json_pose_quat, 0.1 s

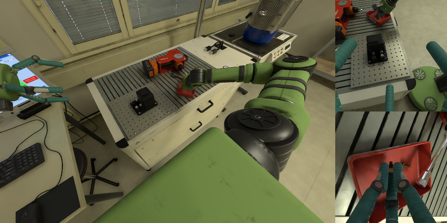R 467 -439 29, 55 -27 -79, 70 -35 62, 9. L 465 43 305, -17 -89 -43, -92 -2 39, 102. Camera 107 -43 521, 45 -34 -83, -60 -80 0
{"right": {"position": [0.467, -0.439, 0.029], "rotation": [0.278, 0.803, 0.499, 0.172], "gripper": 0.009}, "left": {"position": [0.465, 0.043, 0.305], "rotation": [0.477, 0.672, -0.514, 0.240], "gripper": 0.102}}

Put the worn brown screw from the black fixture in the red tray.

{"right": {"position": [0.467, -0.439, 0.019], "rotation": [0.279, 0.808, 0.490, 0.170], "gripper": 0.000}}
